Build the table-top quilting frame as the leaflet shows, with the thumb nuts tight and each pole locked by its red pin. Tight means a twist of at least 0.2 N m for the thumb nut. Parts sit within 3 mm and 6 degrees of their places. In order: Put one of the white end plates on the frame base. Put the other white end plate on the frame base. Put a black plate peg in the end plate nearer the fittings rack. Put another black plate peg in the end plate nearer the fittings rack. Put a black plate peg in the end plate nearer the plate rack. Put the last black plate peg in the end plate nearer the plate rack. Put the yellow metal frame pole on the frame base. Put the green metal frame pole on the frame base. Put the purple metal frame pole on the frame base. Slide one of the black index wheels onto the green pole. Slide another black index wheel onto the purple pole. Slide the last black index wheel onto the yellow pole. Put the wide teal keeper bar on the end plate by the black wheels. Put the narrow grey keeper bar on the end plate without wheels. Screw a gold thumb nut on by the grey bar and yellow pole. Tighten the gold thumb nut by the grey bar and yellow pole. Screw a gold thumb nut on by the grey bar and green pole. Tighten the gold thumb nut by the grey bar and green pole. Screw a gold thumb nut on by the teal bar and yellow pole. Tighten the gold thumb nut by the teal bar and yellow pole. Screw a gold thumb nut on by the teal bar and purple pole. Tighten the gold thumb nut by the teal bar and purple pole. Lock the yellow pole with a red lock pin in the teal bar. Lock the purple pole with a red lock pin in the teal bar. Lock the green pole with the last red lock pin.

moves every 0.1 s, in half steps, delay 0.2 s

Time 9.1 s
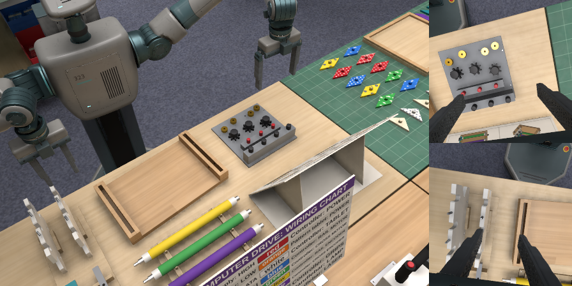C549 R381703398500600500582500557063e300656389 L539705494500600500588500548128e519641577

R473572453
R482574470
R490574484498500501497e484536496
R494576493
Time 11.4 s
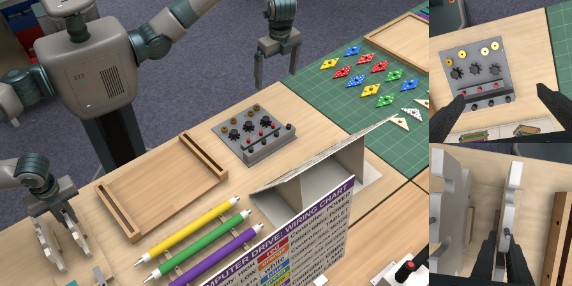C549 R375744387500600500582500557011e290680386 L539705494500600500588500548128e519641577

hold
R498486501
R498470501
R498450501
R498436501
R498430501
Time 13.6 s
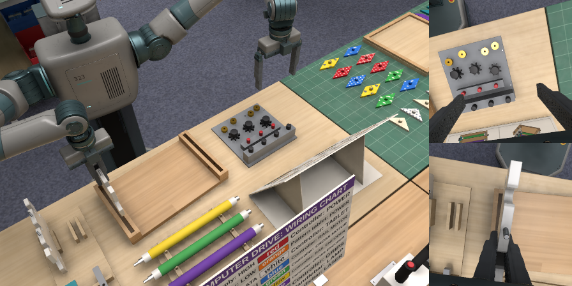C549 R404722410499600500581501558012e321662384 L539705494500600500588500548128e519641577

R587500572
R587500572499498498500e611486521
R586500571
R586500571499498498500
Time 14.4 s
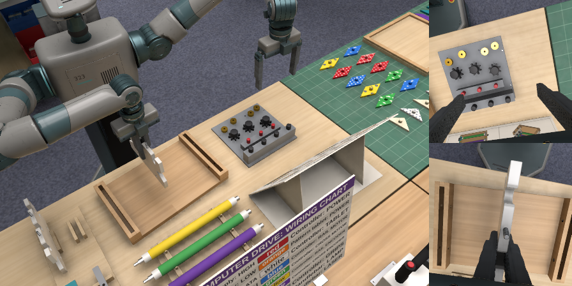C549 R433723434500600500580500560012e357657391 L539705494500600500588500548128e519641577

R576498561500498500500e589494547
R565496553
R553496544
R538496534
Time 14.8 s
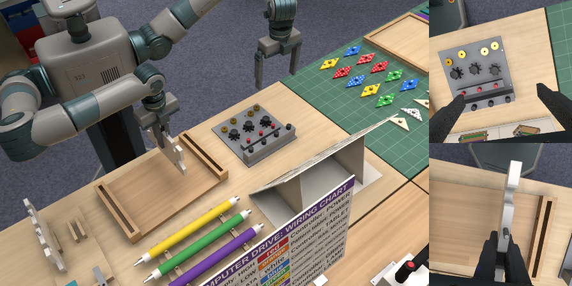C549 R447723444499600500579500561012e373656398 L539705494500600500588500548128e519641577

R525496525
hold
R504496507
hold
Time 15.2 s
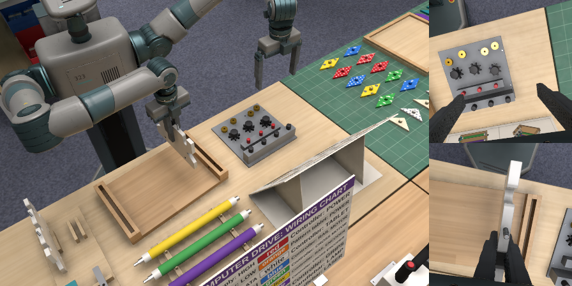C549 R454723450499600500579500561012e382655403 L539705494500600500588500548128e519641577

hold
hold
R509498504499500498500
R524502506
R546506511498500499500
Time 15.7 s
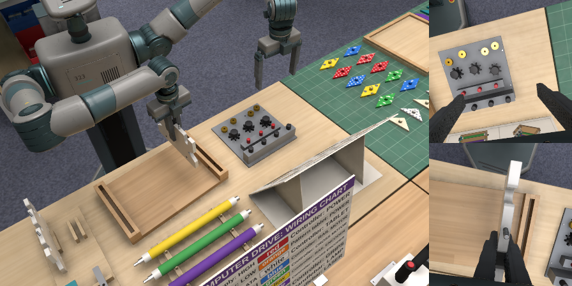C549 R454723450500600500579500561012e383655404 L539705494500600500588500548128e519641577

R562510515498500499500
R570510517497500497500
R569510517497500497500
R555510515
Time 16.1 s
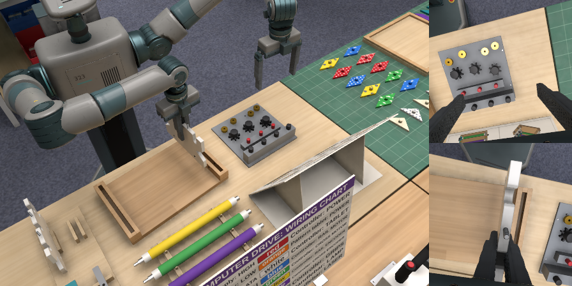C549 R462725452500600499579500561012e388656407 L539705494500600500588500548128e519641577

R542512512497500497500
R525516508
R512520505
R503520503
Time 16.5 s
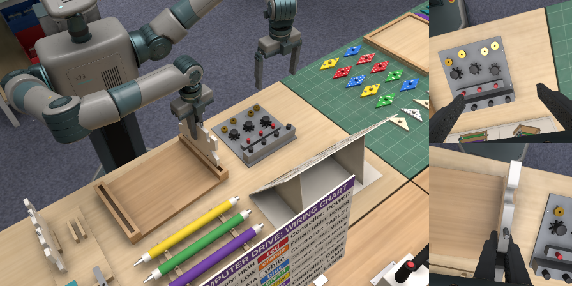C549 R472727454501600498579500561012e396659413 L539705494500600500588500548128e519641577

R501518502
R499510502
hold
hold
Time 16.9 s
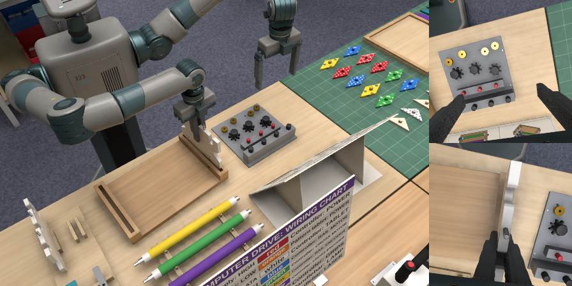C549 R473731455502600497579500561012e398661414 L539705494500600500588500548128e519641577

hold
R497500503
R499502502
R499506502
R499506502
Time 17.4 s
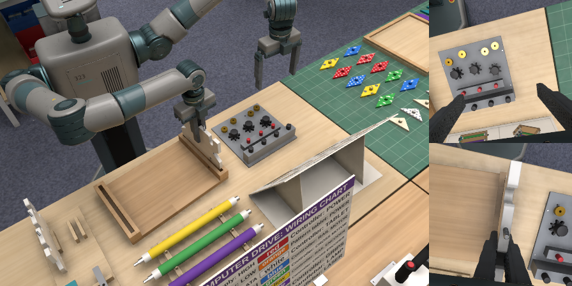C549 R473732455502600498579500561012e398661414 L539705494500600500588500548128e519641577

R496506501
R496506501
hold
hold
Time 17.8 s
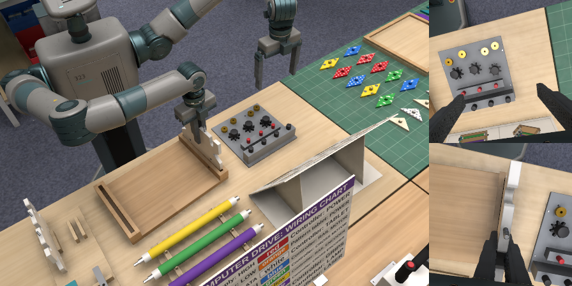C549 R473734455502600498579500561012e399662414 L539705494500600500588500548128e519641577

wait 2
R499496502502500499500
hold
R499500502504502501500
R499502502504502501500
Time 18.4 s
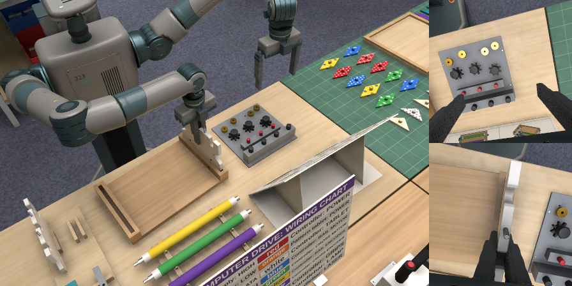C549 R473734455502600498579500562012e399663413 L539705494500600500588500548128e519641577

R499504502
R499506502
R499504502502500499500
hold
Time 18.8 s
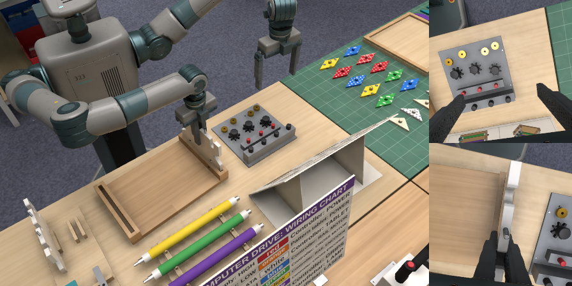C549 R473735455500600499579500562012e399664413 L539705494500600500588500548128e519641577

hold
hold
hold
R497504505e502504501
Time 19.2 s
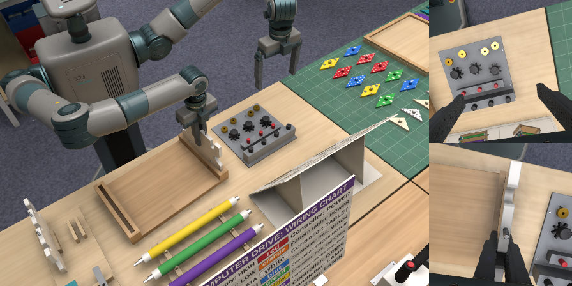C549 R473736455500600499579500562012e399665413 L539705494500600500588500548128e519641577

R497514505
R497518505
R497518503
R497514503
R499510502
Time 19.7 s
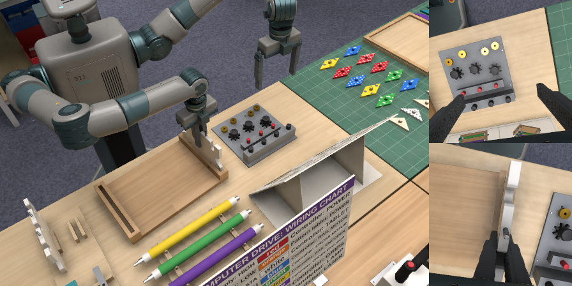C549 R473738455500600499579500562012e399665413 L539705494500600500588500548128e519641577

R499508502
R499508502
hold
hold
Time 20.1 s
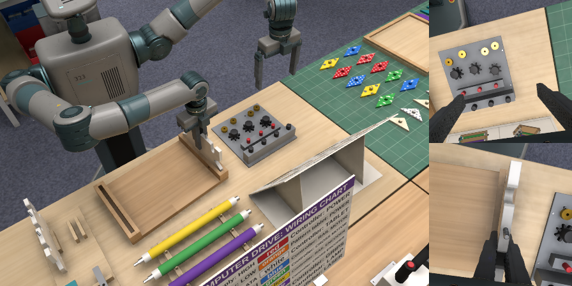C549 R473741455500600500579500562012e399667413 L539705494500600500588500548128e519641577

hold
R497502503502500499524
hold
hold
hold
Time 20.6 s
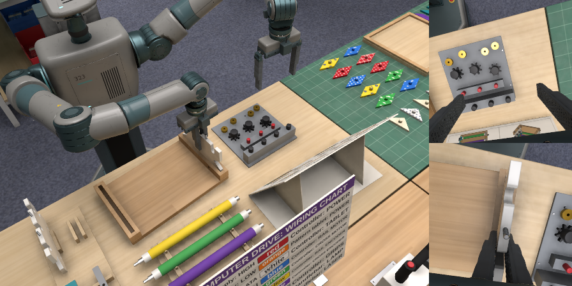C549 R474741455500600500579500562029e400667413 L539705494500600500588500548128e519641577

hold
hold
hold
R498484501
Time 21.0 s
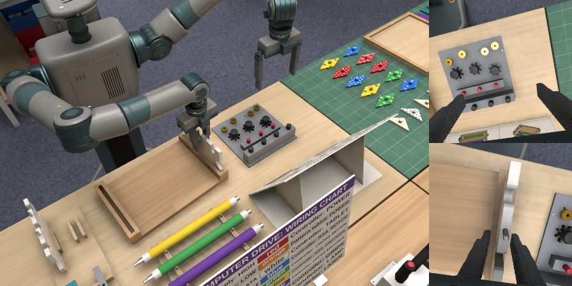C549 R473742455500600501579500562036e399668412 L539705494500600500588500548128e519641577

R499466502498500501505
R499440502
R499420504
R499400502
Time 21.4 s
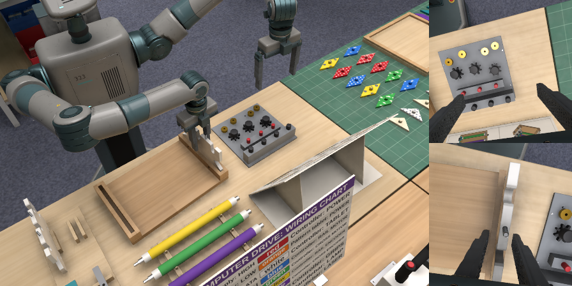C549 R474739455500600500579500562041e399667413 L539705494500600500588500548128e519641577

R496390499e490440519
R491390496
R481398490500500500504
R461424479
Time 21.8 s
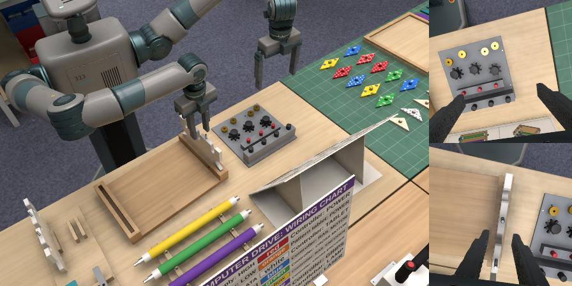C549 R474723455500600500579500562041e398659415 L539705494500600500588500548128e519641577

R439450464500502500497
R418474447
R404488440
R399498437
